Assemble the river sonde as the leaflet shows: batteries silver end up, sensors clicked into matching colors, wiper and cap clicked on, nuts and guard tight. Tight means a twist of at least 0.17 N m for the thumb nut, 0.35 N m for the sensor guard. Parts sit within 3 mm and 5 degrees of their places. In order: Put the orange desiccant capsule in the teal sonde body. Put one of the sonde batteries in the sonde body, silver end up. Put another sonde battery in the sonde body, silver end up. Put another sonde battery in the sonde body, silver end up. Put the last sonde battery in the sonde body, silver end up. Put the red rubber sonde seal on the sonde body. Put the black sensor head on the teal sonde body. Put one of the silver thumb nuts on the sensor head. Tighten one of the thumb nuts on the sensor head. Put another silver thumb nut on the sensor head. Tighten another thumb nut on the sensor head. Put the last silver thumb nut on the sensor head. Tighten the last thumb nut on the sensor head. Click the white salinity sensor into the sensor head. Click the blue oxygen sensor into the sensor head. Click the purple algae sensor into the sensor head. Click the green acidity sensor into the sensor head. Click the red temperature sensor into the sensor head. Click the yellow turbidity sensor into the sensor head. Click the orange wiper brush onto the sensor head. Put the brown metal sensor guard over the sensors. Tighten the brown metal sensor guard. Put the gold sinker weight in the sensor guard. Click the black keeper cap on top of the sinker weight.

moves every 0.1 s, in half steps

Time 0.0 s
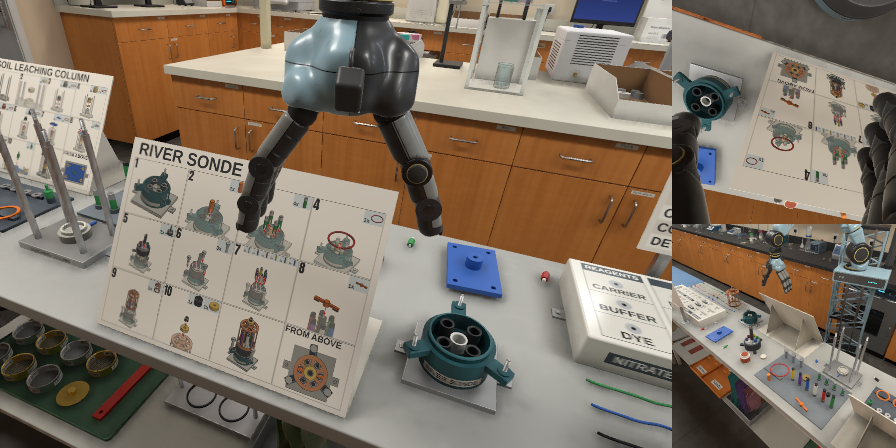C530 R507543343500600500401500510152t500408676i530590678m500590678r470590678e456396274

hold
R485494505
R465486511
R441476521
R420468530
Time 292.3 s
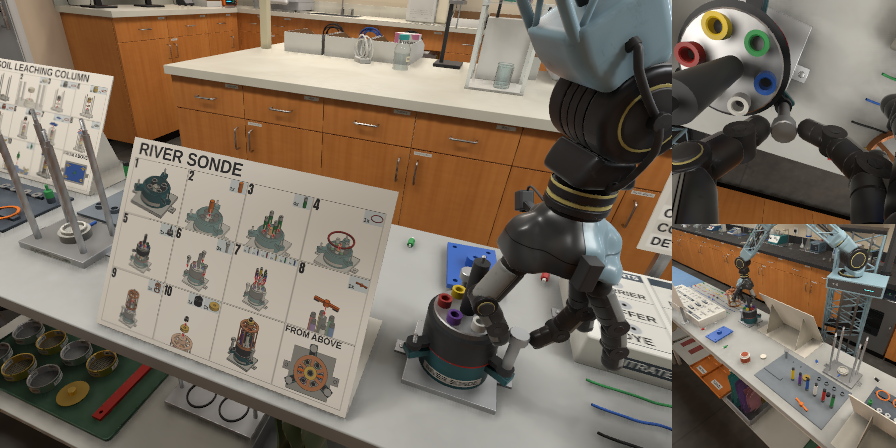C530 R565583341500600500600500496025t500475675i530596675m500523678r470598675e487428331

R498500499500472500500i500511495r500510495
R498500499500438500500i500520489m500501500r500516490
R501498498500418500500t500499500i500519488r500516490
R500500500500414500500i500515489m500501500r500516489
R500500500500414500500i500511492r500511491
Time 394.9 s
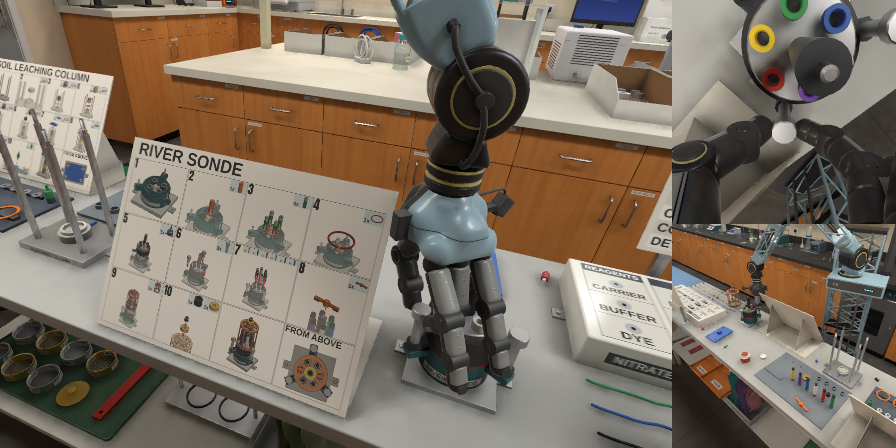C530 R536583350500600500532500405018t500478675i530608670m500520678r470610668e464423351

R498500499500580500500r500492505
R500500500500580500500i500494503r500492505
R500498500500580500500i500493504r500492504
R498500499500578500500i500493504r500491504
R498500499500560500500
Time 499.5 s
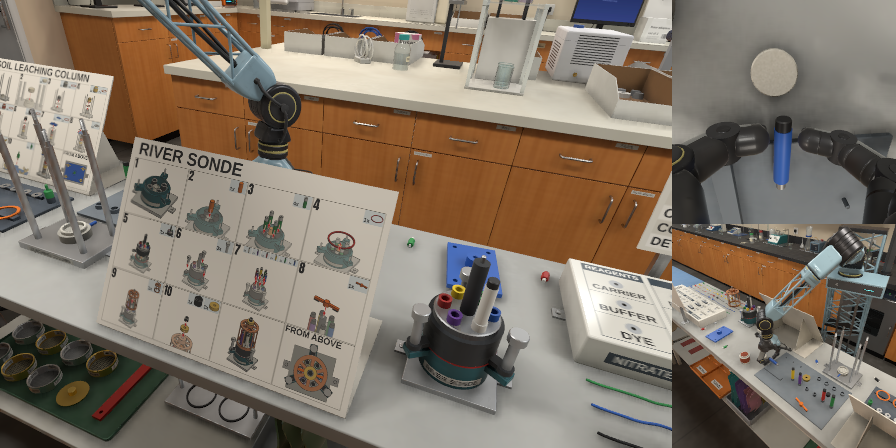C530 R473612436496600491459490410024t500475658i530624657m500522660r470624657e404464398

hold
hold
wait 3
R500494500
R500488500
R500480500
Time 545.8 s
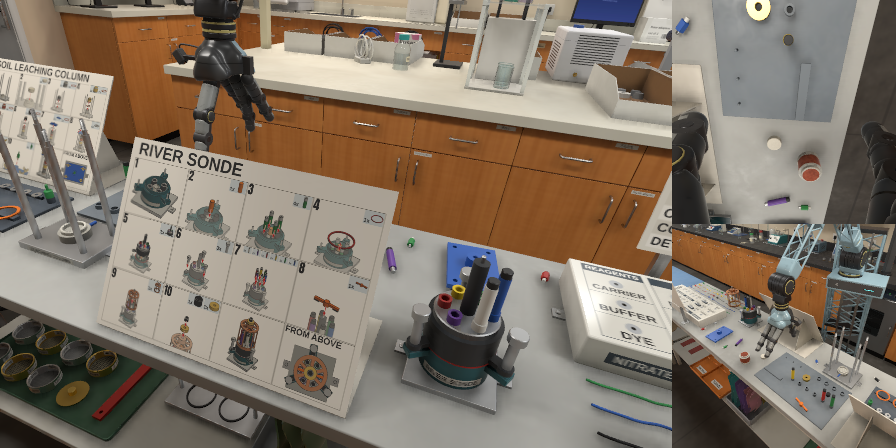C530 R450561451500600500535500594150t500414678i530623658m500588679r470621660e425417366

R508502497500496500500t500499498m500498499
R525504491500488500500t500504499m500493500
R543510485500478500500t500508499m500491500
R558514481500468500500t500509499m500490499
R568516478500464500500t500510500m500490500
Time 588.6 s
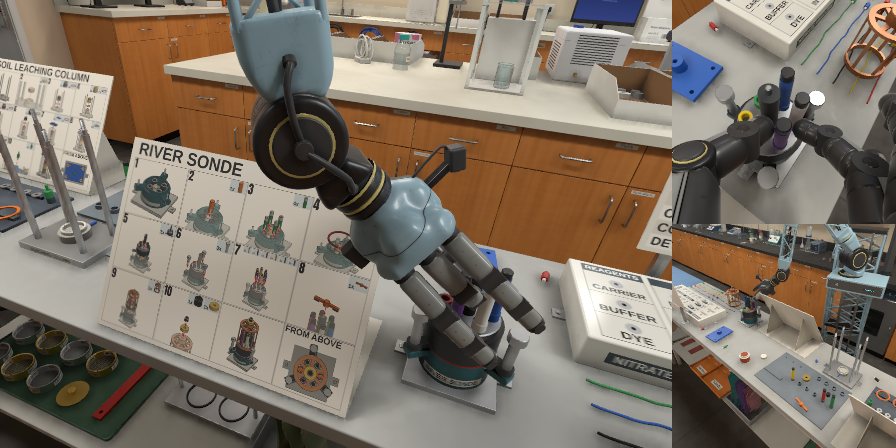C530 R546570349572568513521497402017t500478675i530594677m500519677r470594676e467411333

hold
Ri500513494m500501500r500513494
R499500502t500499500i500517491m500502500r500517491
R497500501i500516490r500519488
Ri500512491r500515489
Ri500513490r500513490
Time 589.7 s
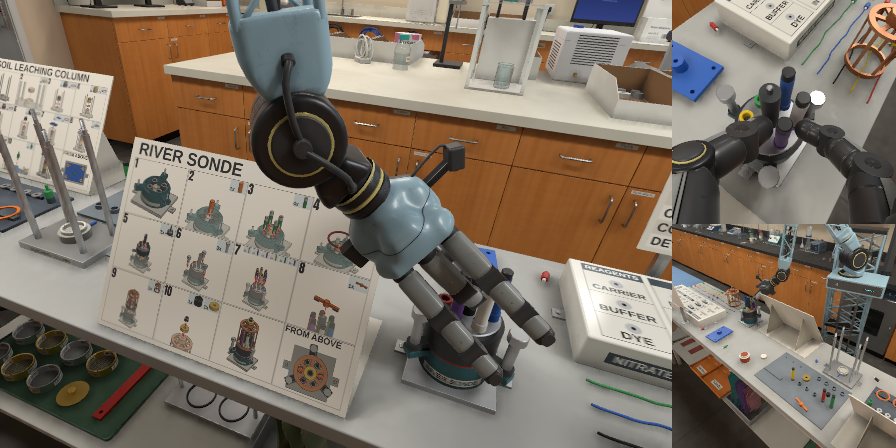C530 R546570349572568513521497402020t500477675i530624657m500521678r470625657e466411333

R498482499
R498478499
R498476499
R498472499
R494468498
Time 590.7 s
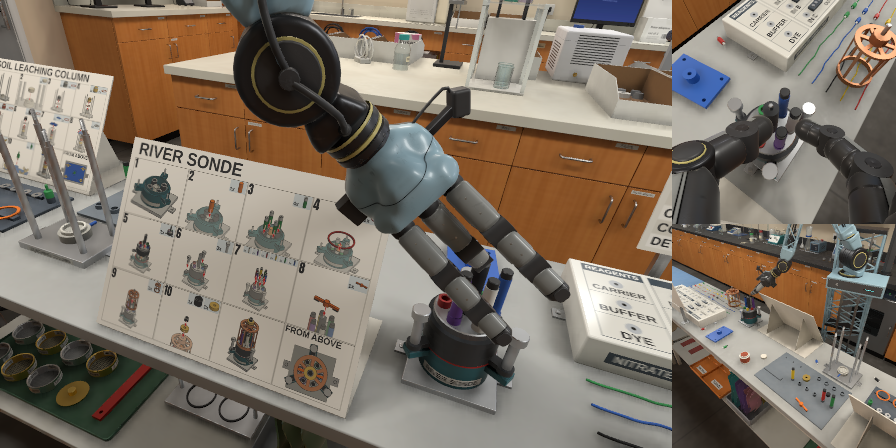C530 R543555349572568513521497402020t500477675i530625657m500521678r470625657e455400326

hold
hold
hold
hold
R505490509498500504500t500497500m500503500
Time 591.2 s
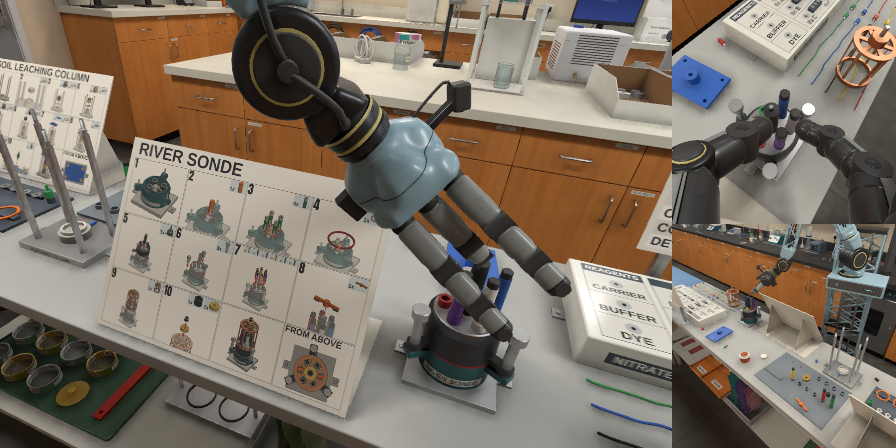C530 R543555349572568513521497402020t500477675i530625657m500521678r470625657e454400325

R510478517499500508500t500495500m500504500
R517466527496500514500
R519462532497500518500
R520470536497500518500
R518486534497500518500
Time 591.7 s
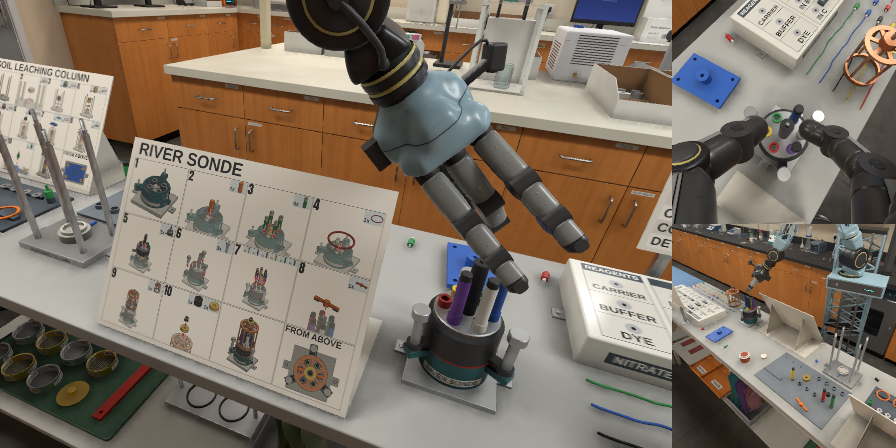C530 R547547355564576512521498402028t500473675i530625657m500524678r470625657e446396326

R519496532496502516500
R519496532496502516500
R521496539497502518500
R525500545498502521500
R529504551496502520500e492548577
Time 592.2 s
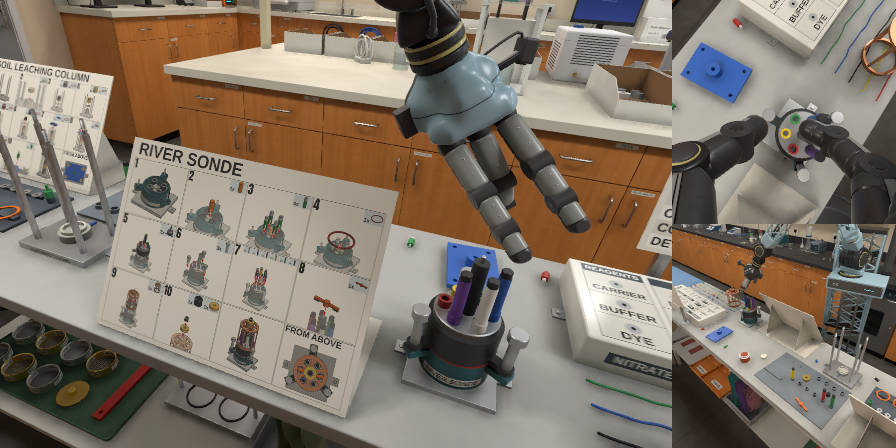C530 R553547366549587509520499402029t500473675i530625657m500525678r470625657e439404345

R525506560494502526500
R521506574494502530500
R503510588495502533500
R480514589496502531500
R459512587497502527500
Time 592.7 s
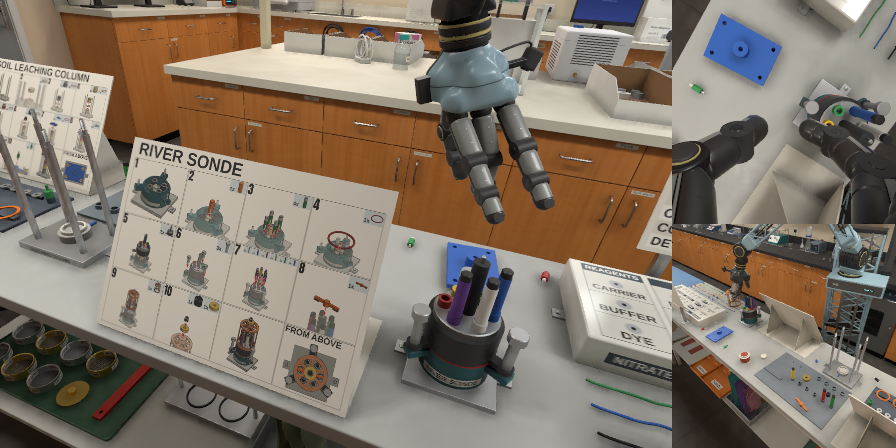C530 R553550387524597503518499402029t500473675i530625657m500525678r470625657e440419363

R447512586496502524500
R441514586497502523500
R437516584498502521500
R432514580499502519500
R428516574499500517500
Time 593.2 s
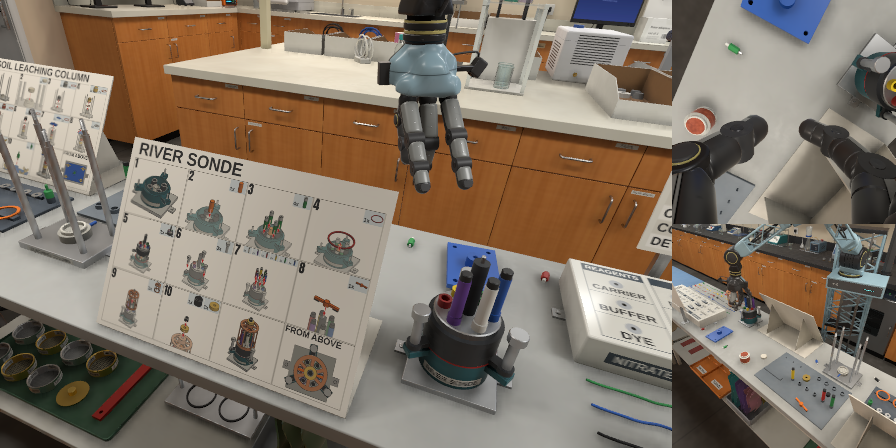C530 R536553409506600500516499401029t500473675i530625657m500525678r470625657e438427372

R420516568501500513500
R415514560501500509500
R408512555
R406512550500498504500
R404512544
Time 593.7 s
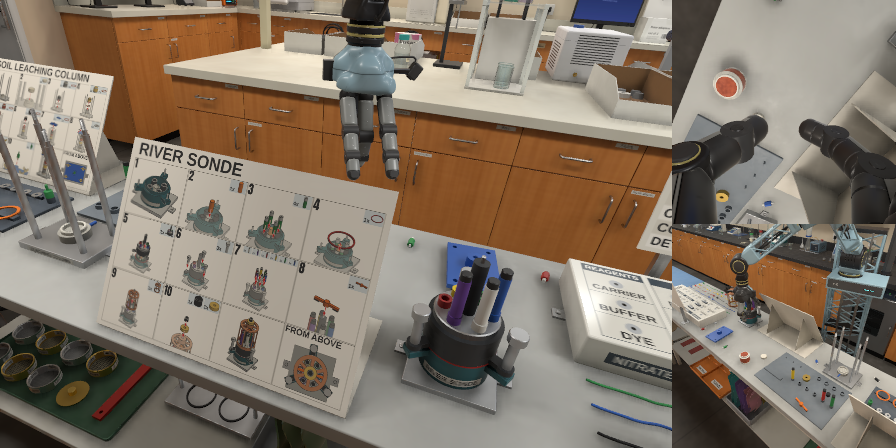C530 R513557424500600500517500401029t500473675i530625657m500525678r470625657e427428375

R405510541
R403512540
R403512540
R403512540
R402512542500498500500
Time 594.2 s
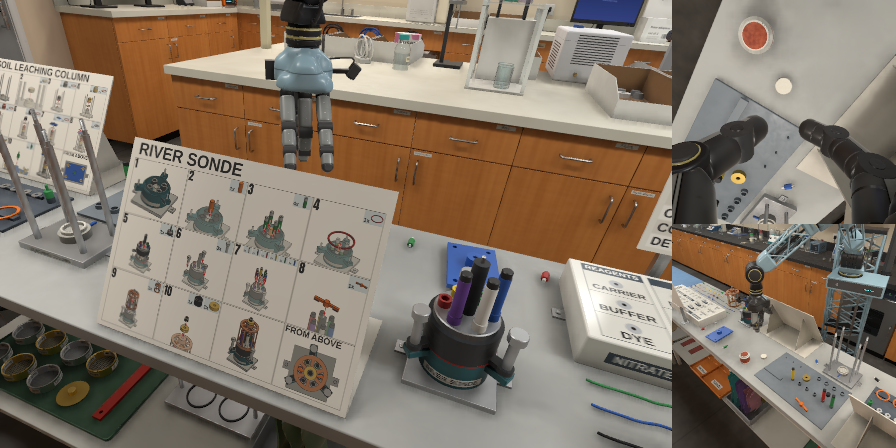C530 R487560434500600500517500401029t500473675i530625657m500525678r470625657e412426377

R401512541
R401514539e436508508
R401516539
R402516542500498500500
R402514544
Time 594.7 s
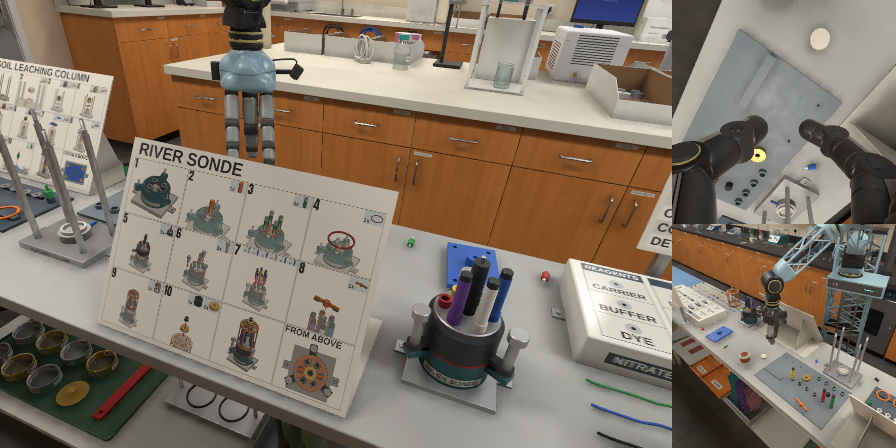C530 R464564444500600500518500402029t500473675i530625657m500525678r470625657e395428378

R402512542
R401514541
R401516541
R402516542500498500500
R403514540
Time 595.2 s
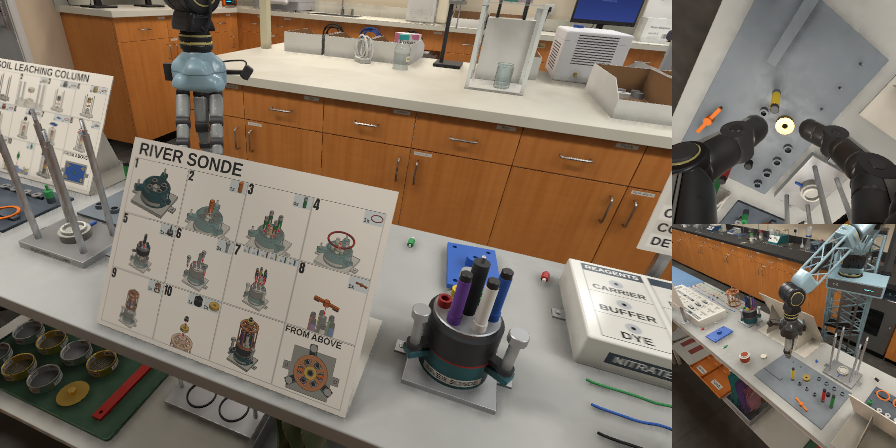C530 R436568456501600500519500402029t500473675i530625657m500525678r470625657e381432379

R404516538500496500500
R403520540
R403520540
R403520540501498503500e442536504
R402518537501496503500
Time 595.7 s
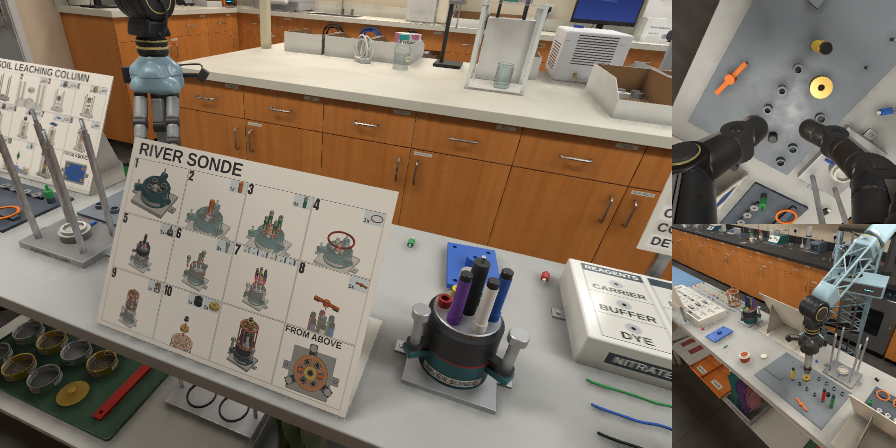C530 R410573466500600500521500402029t500473675i530625657m500525678r470625657e367439380

R402520537
R402520537502496501500
R403524535
R410526534500496500500
R418532531
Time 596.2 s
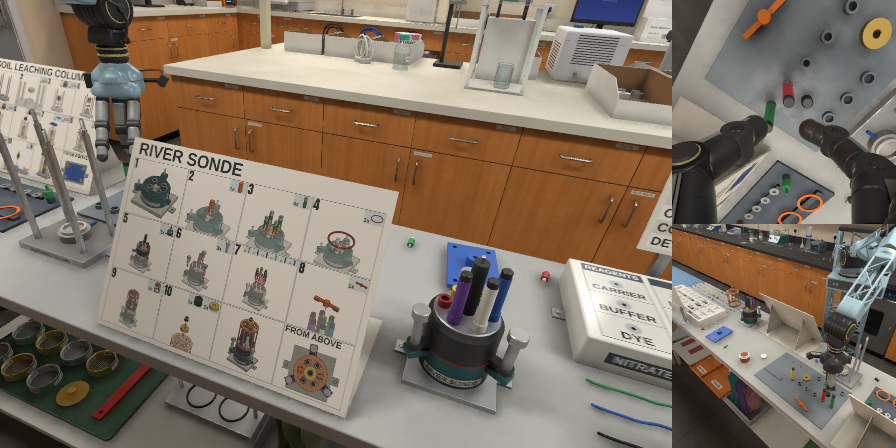C530 R387578475500600500523500403029t500473675i530625657m500525678r470625657e356449382

R442540524
R469546513
R490544504
R497538501
R500532500
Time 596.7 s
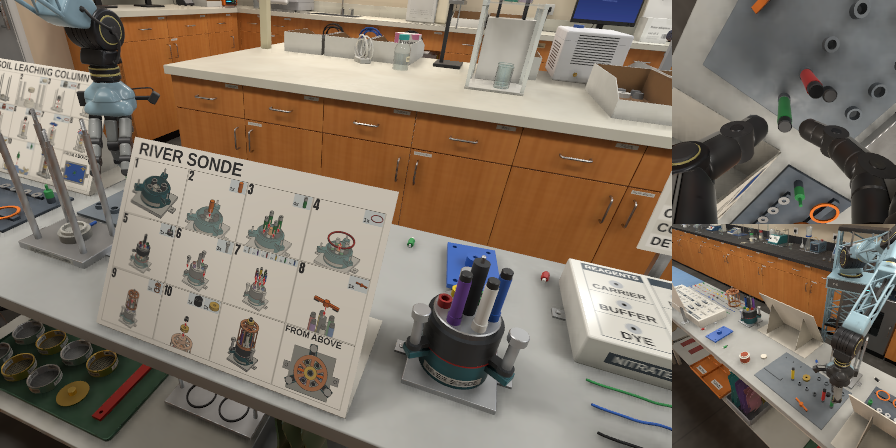C530 R379590478500600499524499403029t500473675i530625657m500525678r470625657e353458385

R500530500
R500524500
R500520500
hold
hold
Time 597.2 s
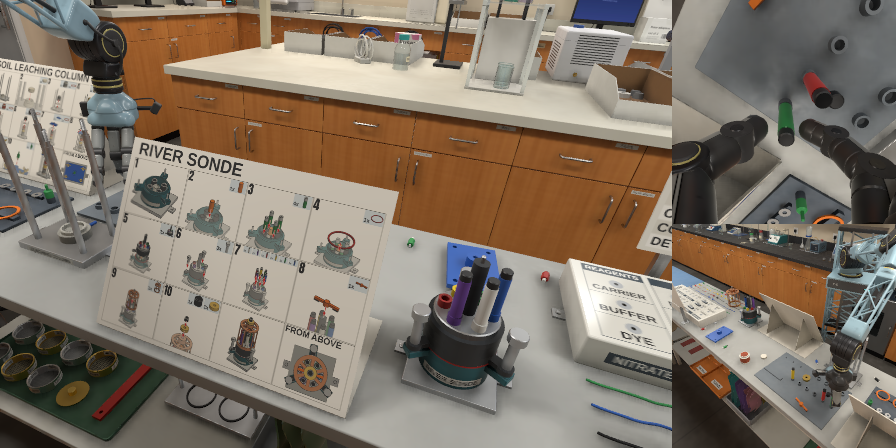C530 R379595479500600500524500403029t500473675i530625657m500525678r470625657e353461386

hold
R501500498
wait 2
Rt500502500m500499500
R501500498t500501500m500500501
Rt500506499i500498502m500491498r500499501
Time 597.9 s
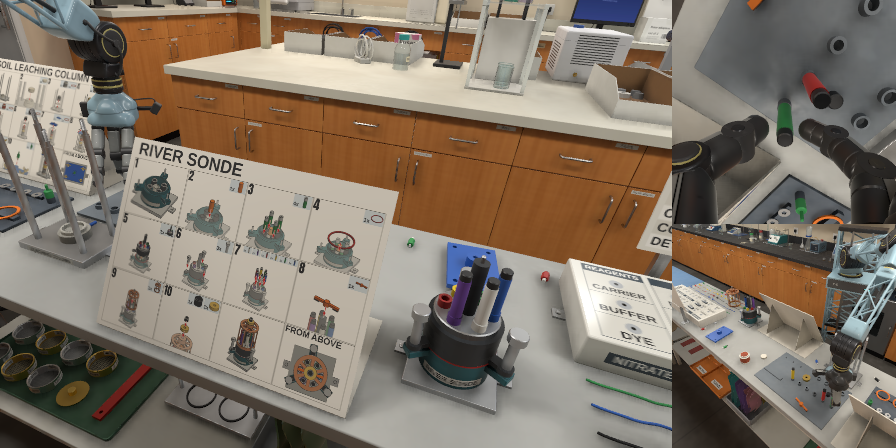C530 R379595478500600500524500403027t500474675i530625657m500524678r470625657e353461386

Rt500500501i500500499m500499500r500500499
Rt500502500m500498500
Rt500508498i500499501m500489497r500499501
Rt500501500i500503497m500500501r500503497
Rt500503501m500499501
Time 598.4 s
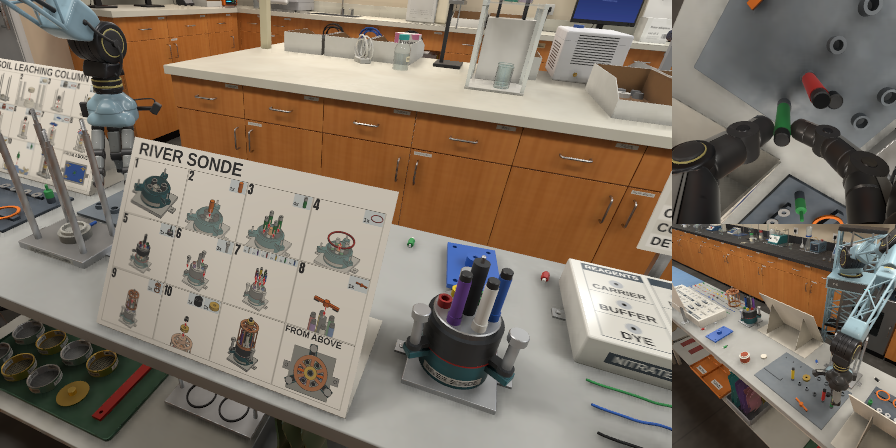C530 R379595478500600500524500403014t500479675i530621660m500516676r470621660e353461386

Rt500503500i500503497m500496499r500503497
Rt500513495i500499500m500479491r500499500
Rt500522490i500496503m500467483r500496503
Rt500523489i500494505m500468483r500494505
Rt500522490i500495504r500495504
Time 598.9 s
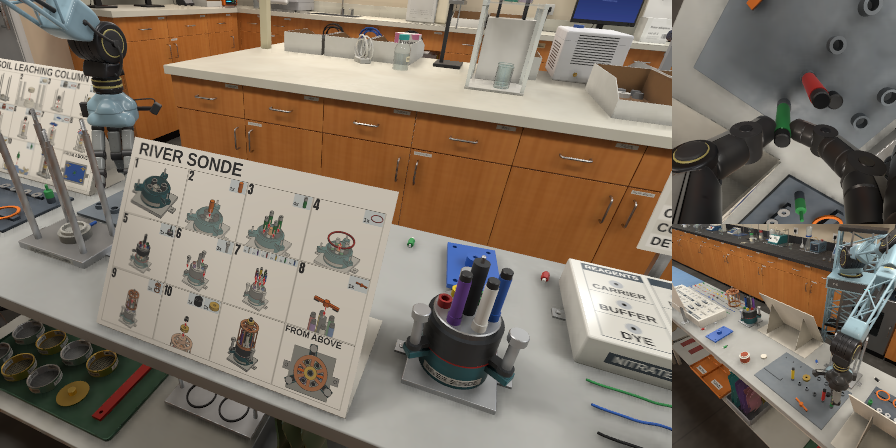C530 R379595478500600500524500403009t500481675i530613666m500514676r470613667e353461386

Ri500496502r500496502
Ri500497502r500497502
Ri500497502r500497502
Ri500494504r500494504
R501498498i500496503r500496503
hold
R500496500
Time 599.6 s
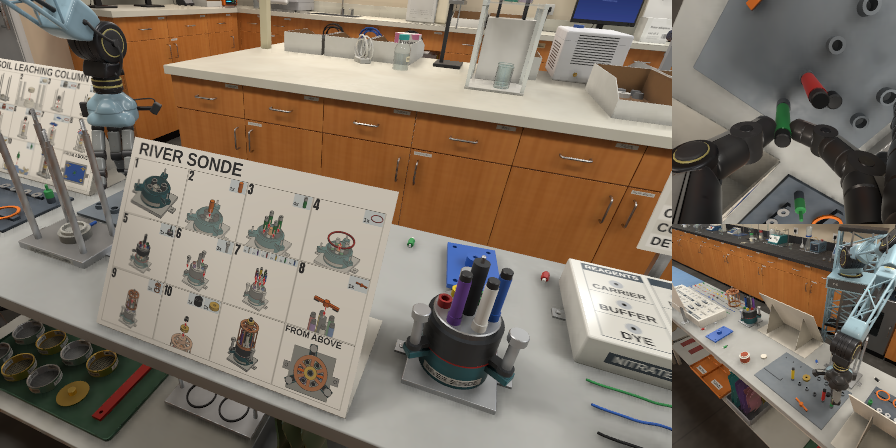C530 R379595478500600500524500403009t500481675i530606672m500514676r470606672e353461386

R500494500i500502499r500502498
R500492500
R501490498r500501499
R500490500r500496502
R500492500r500494503
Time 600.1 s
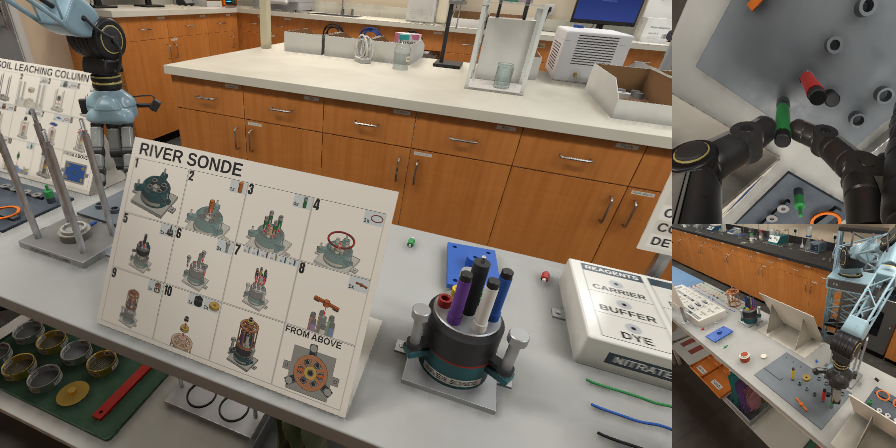C530 R379593478500600500524500403009t500481675i530606671m500514676r470607671e353460385

R500492500
R500494500r500495502
R500494500r500495502
Rr500495502
hold
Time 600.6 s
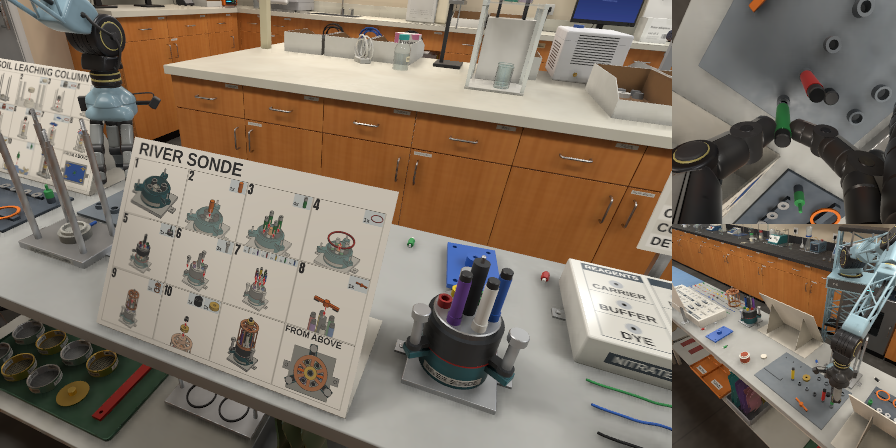C530 R379591478500600500524500403009t500481675i530606672m500514676r470596676e353459385

hold
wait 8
R500488500e493496495
R500476500
R500462500
R501456498
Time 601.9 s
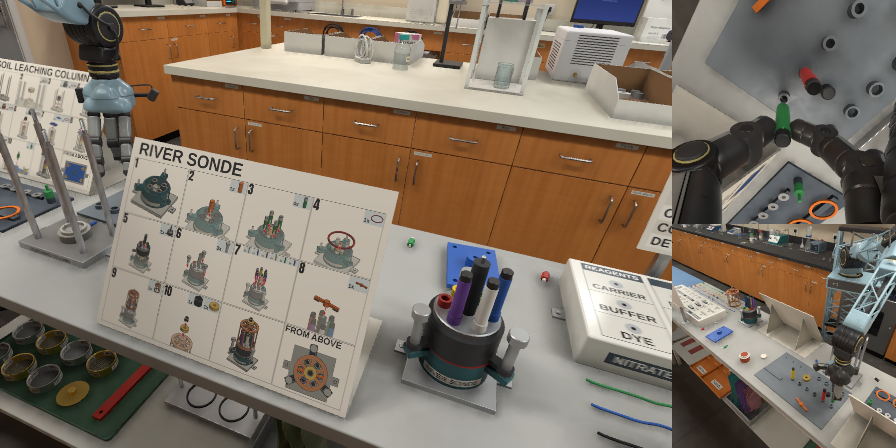C530 R379586478500600500524500403009t500481675i530606672m500514676r470595676e352457384

R501452498
R500452500
R500452500
R503456499
R502462501
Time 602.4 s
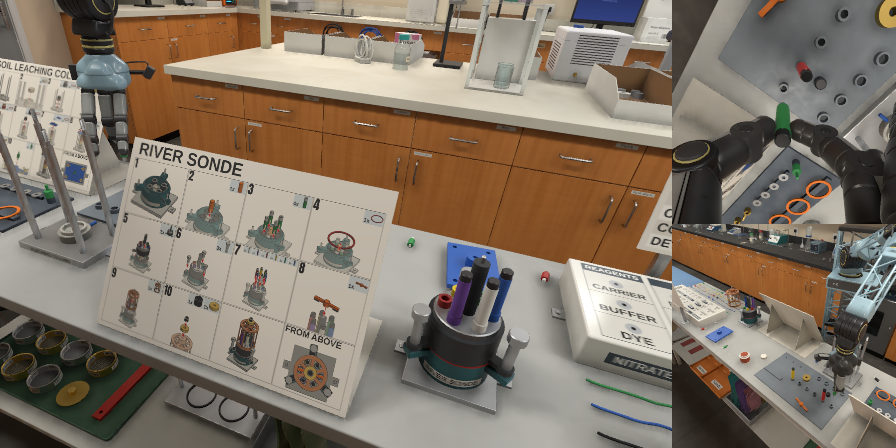C530 R379575478500600500524500403009t500481675i530606672m500514676r470595676e352449380

R500474500
R500488500
hold
R500498500
hold
R503500499
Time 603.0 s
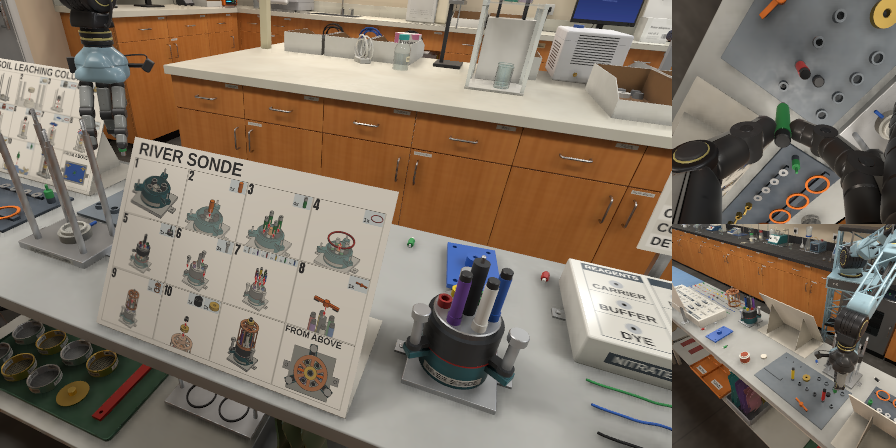C530 R379571478500600500524500403009t500481675i530606672m500514676r470595676e353448380

R516498498
R535498495
R555496493
R567494491
R574494489
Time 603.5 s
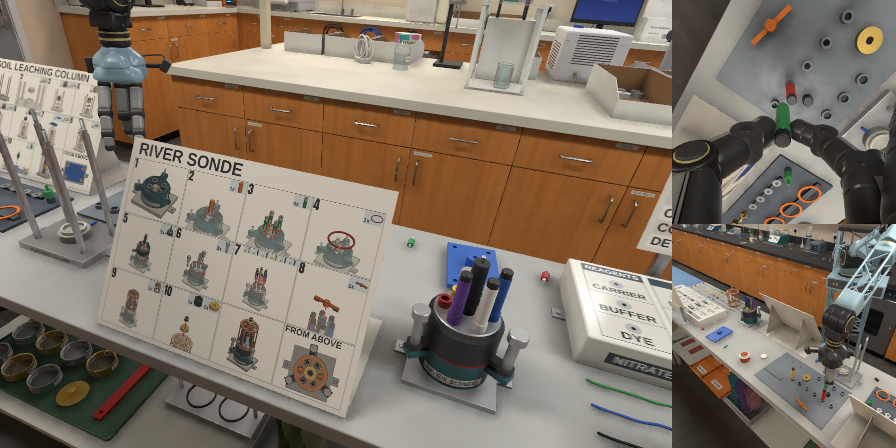C530 R391570476500600500524500403009t500482675i530606672m500514676r470595676e357446381

R575496486500498500500
R579496481e531486504
R581494477500496500500
R583496472500494500500
R585498468500494500500
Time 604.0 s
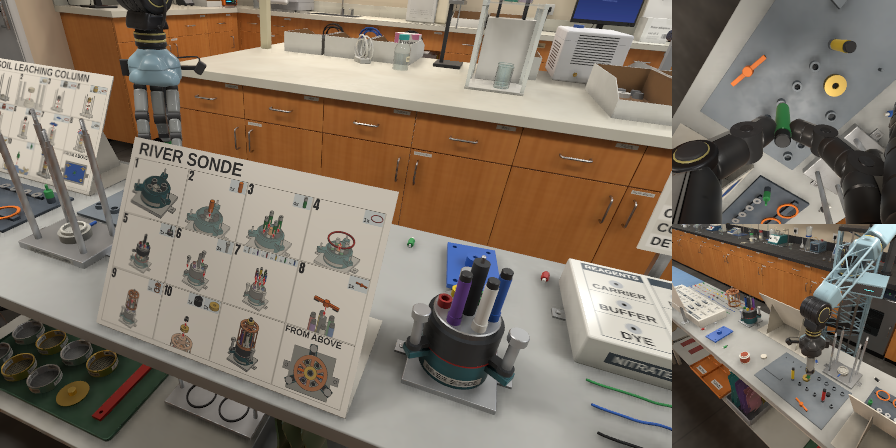C530 R412570471500600500528500404009t500482675i530606672m500514676r470595676e367441382

R584500464500494500500
R584498464501492498500
R584498464501492498500
R584500464500492500500
R585500462498492499500
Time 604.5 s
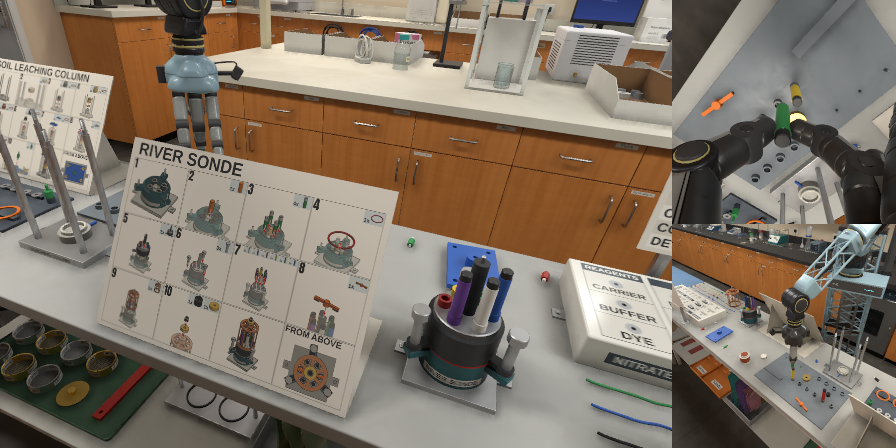C530 R434570461500600501534501406009t500482675i530606672m500514676r470595676e379436382

R583500461498492499500
R582498460500492500500
R583496461500492500500
R584496459500490500500e546490500
R583498461500490500500
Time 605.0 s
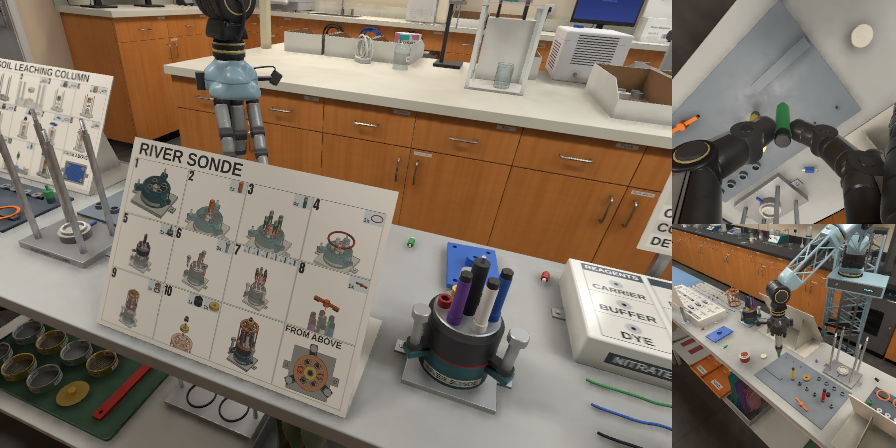C530 R456569451499600501542501409009t500482675i530606672m500514676r470595676e392432381

R583498461498490499500
R584496459498490499500
R582494458500490500500
R580494458501488498500
R583496457501488498500
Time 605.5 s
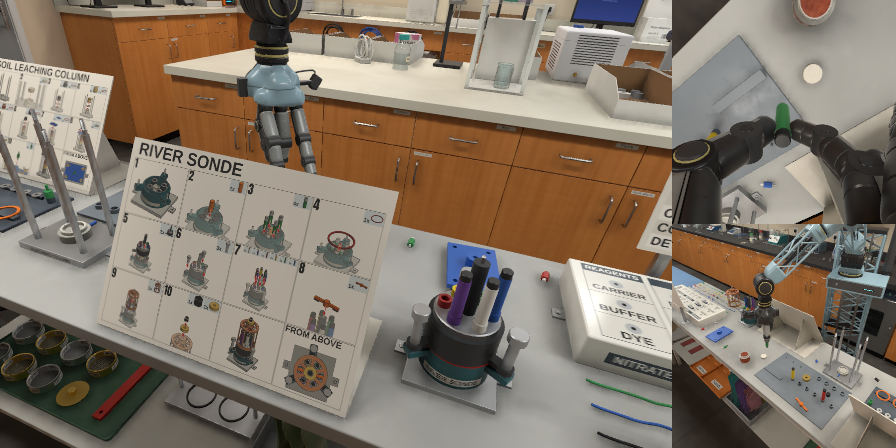C530 R475569441500600500550500413009t500482675i530606672m500514676r470595676e406429380

R584496459500488500500
R584496459500488500500
R582494460500488500500
R580496459500488500500
R582496458500488500500
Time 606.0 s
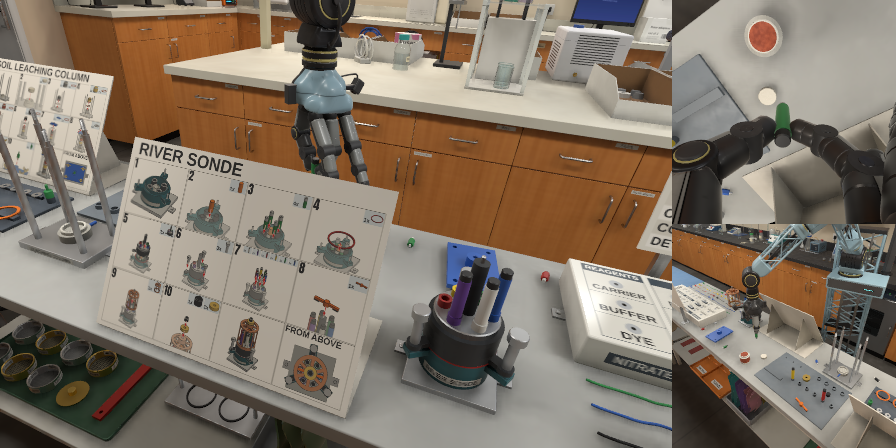C530 R499568429500600500561500420009t500482674i530606672m500514676r470595676e421428377

R583496457500488500500
R579494455500488500500
R576494453500488500500
R576494452501488498500
R577492450501488498500
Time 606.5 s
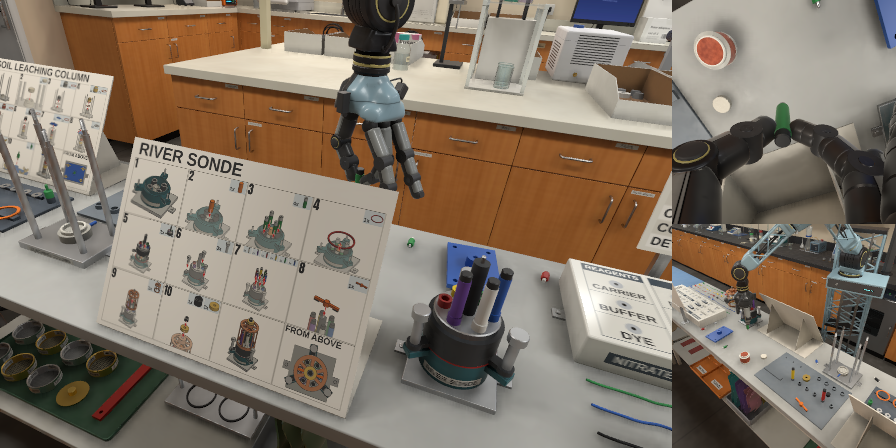C530 R518566419500600500568501427009t500482674i530606672m500514676r470595676e436428373

R574492446500488500500
R571492443500486500500
R569492442500486500500e546502478
R568488440500486500500
R567488439498486499500
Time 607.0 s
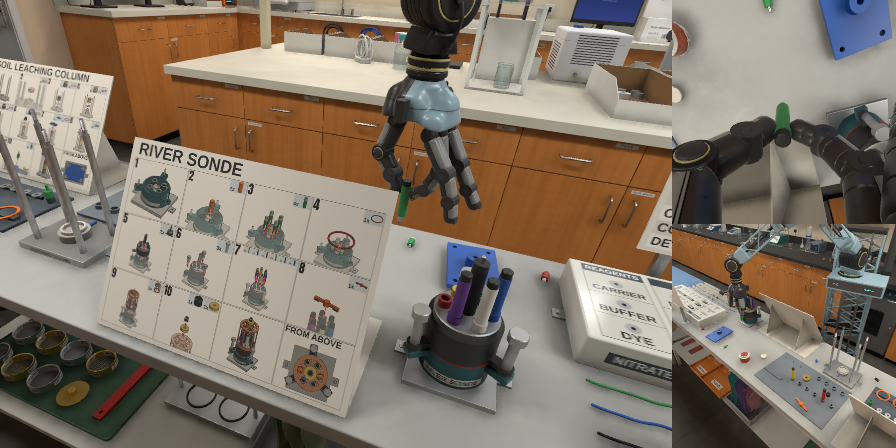C530 R538564402499600500578501437009t500482674i530606672m500514676r470595676e450428367

R565488436501486498500
R565490436501486498500
R564490434500486500500
R562490435500488500500
R555492434500488500500
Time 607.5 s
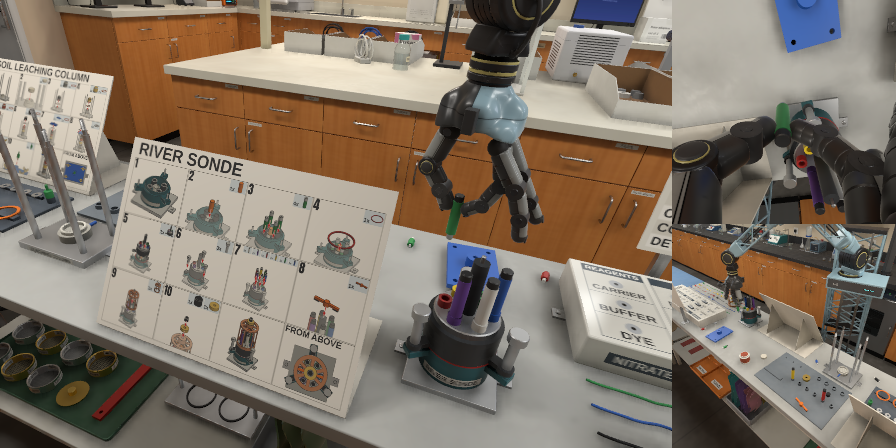C530 R554562387500600500585500447009t500482674i530606672m500514676r470595676e462428358

R547492433498488499500
R532494433498488499500
R519494432500490500500
R509494432500492500500
R503496436498494499500
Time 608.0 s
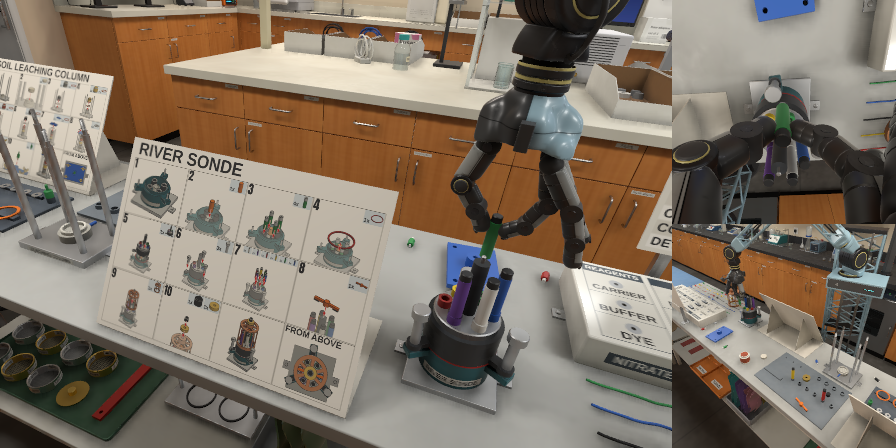C530 R562560368500600500590500456009t500482674i530606672m500514676r470595676e468425350

R497506449498496499500
R493516465497496501500
R495524476
R496524488
R496520494
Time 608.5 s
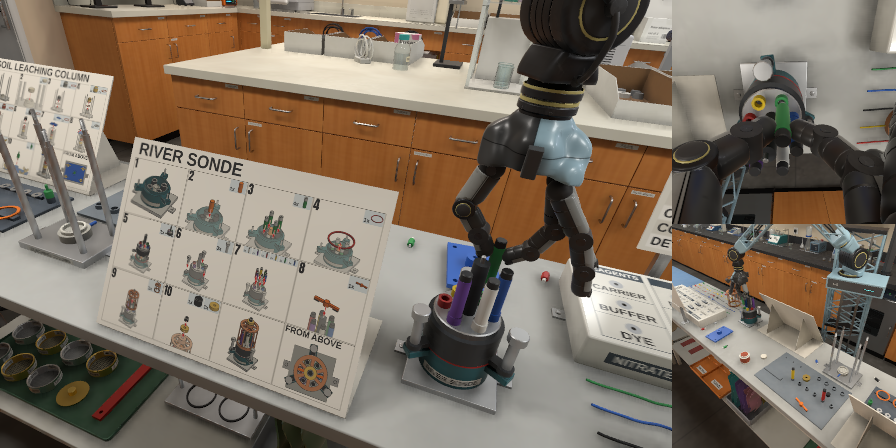C530 R561565360499600499591500458009t500482674i530606672m500514676r470595676e470424347

R495512496
R496506498
hold
hold
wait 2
R500502500
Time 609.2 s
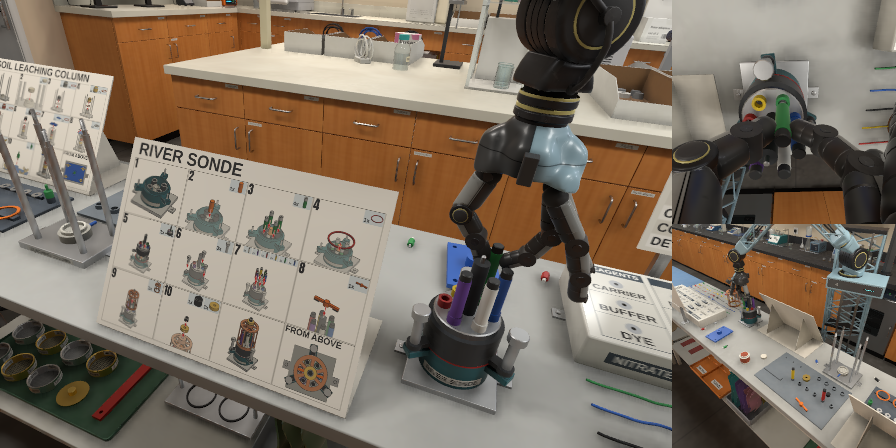C530 R560566360500600499591500458009t500482674i530606672m500514676r470595676e471425347

R500506500
R500510500
R500508500
R500508500
R500508500
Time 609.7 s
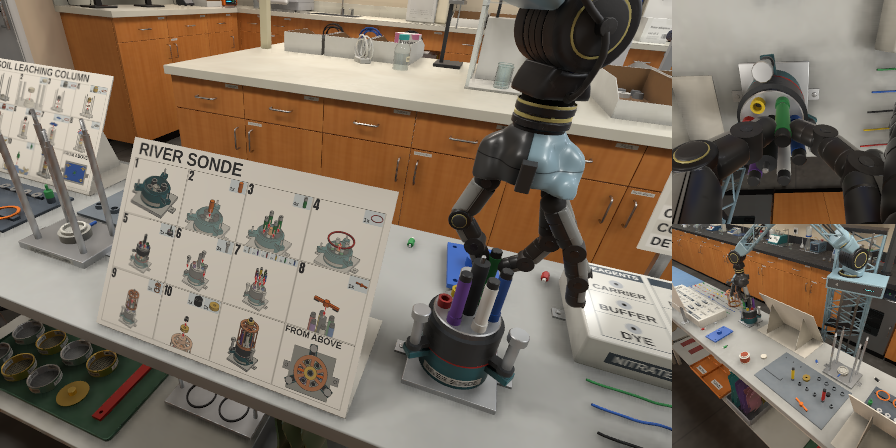C530 R560568360500600499591500458009t500482674i530606672m500514676r470595676e471426348

R500508500
R500506500
R498504499
R498504499
R500504500
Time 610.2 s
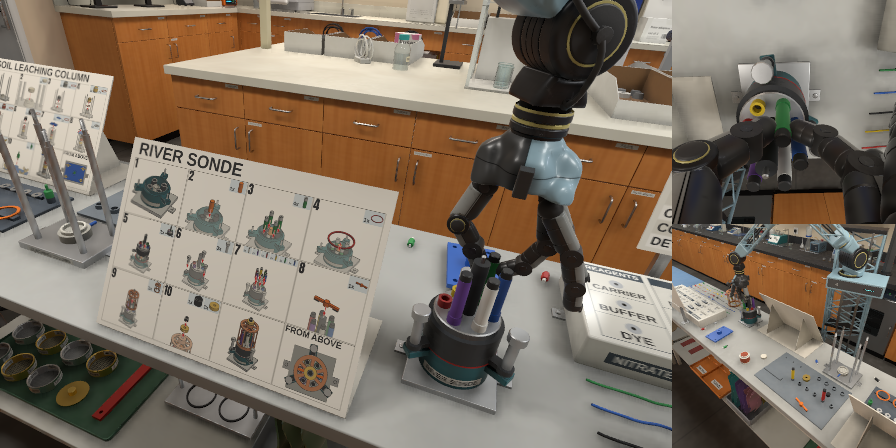C530 R560570360499600499591500458009t500482674i530606672m500514676r470595676e472427348

R500504500
R500504500
R500506500
R500506500
R500508500
R500510500
hold
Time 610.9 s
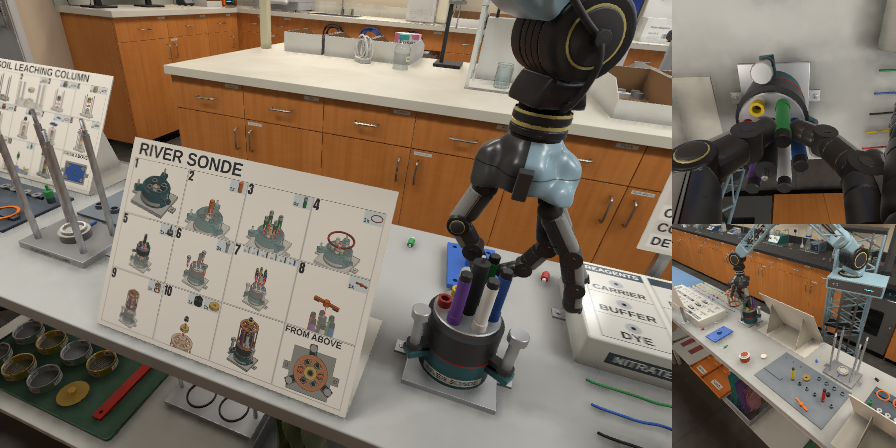C530 R560570360500600499591500458009t500482674i530606672m500514676r470595676e472427348

R500500500
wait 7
R500498500
hold
hold
hold
hold
hold
hold
R502498501
hold
hold
hold
hold
hold
Rt500511496i500501499m500484494
Rt500501500i500501500m500499500
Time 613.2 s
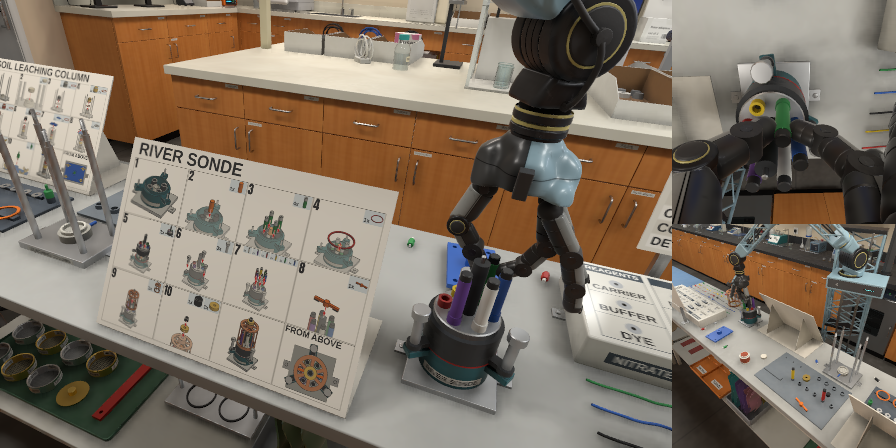C530 R560570360499600499591500458009t500481675i530606672m500514676r470595676e472427348

R500500500t500499500i500501500m500501500
hold
Rt500500499m500500499
Rt500499499m500500499
Rm500501500
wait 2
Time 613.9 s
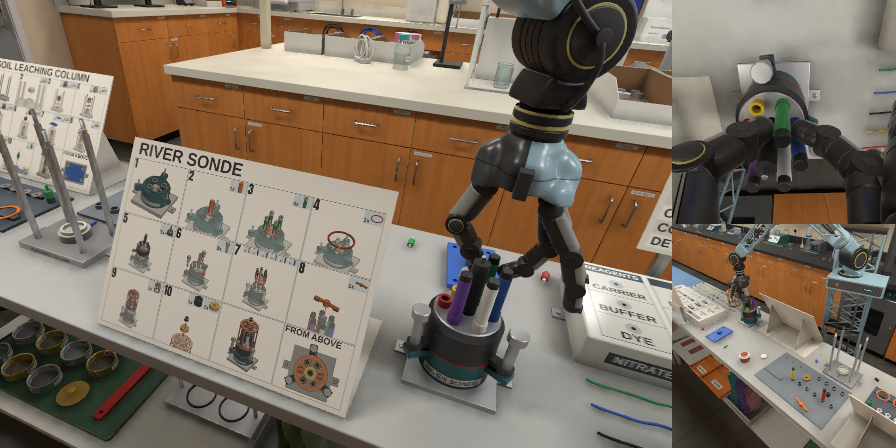C530 R560570360500600499591500458015t500478674i530605672m500517676r470595676e472427348

R499492502
R501484503502500501500
R501476503
R500472500t500501500
R499470502501500498500i500502499r500502499
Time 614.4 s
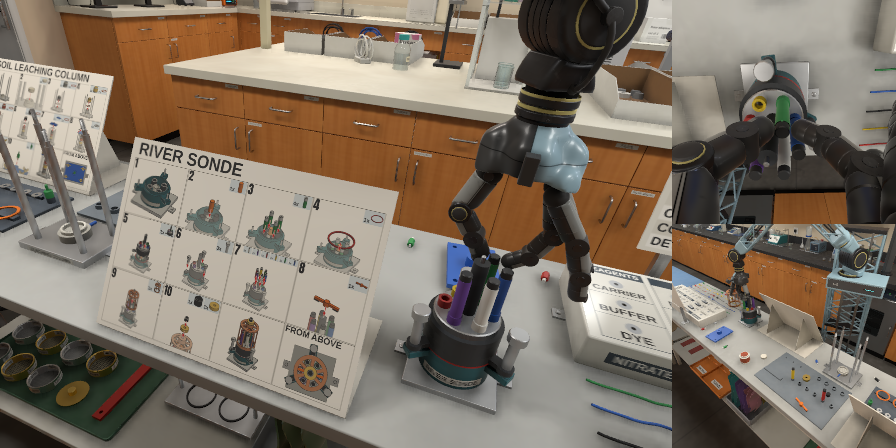C530 R560566360499600499591500458015t500478674i530605672m500517677r470595676e471424347

R501470503t500499501i500508494m500502501r500514492
R501476503i500514489m500503501r500517491
R501484503t500498501i500513490m500504501r500516490
R499492502i500512491r500514491
Ri500507494r500512491
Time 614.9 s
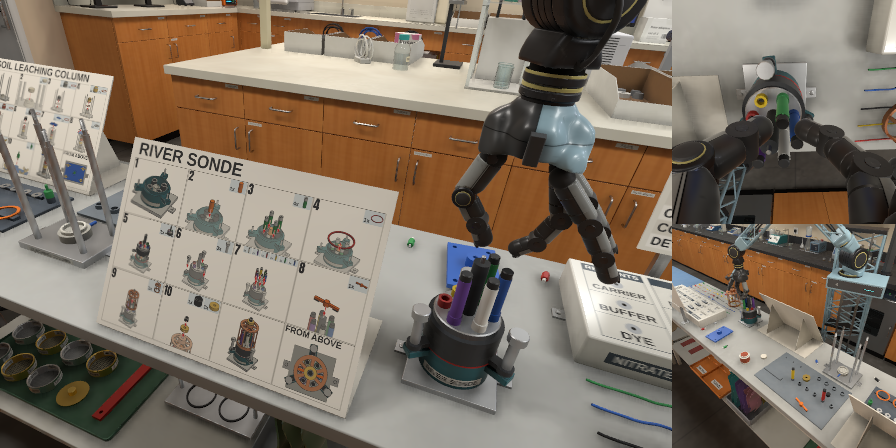C530 R561561361500600500591500458020t500477675i530621660m500521678r470619662e469422346

Ri500504496r500508493
Ri500502498
R499498502t500497501m500503501r500505496
R498496521502494501500t500496501m500504501r500503497
R498494542502486501500r500503497
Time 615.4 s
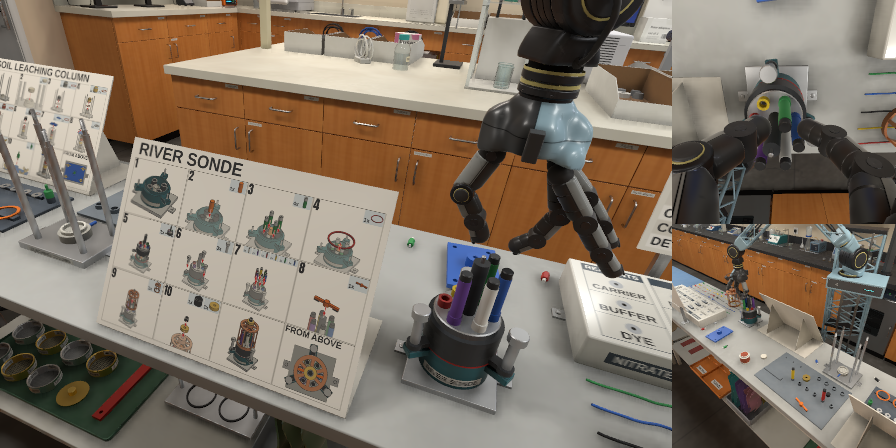C530 R560560364500600501592500460025t500475676i530624657m500524678r470620661e469422346

R498494568500478500500m500502500r500505496
R495492585498474499500r500503497
R482492594500470500500t500499500r500504497
R467496595500470500500r500505496
R451498588500472500500r500505496
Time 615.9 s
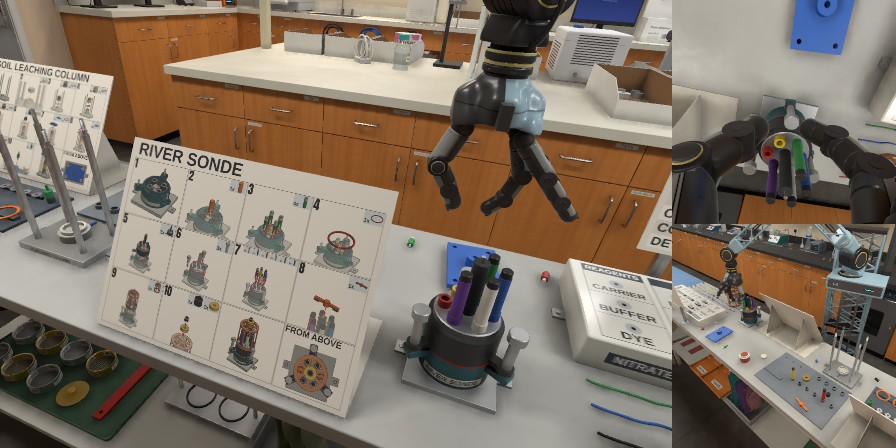C530 R556559386500600500599500484028t500473676i530624657m500525678r470624658e466425352

R436500582500472500500r500502498
R428500579503474499500
R427500576503474499500
R424502574500474500500
R424502574499476502500
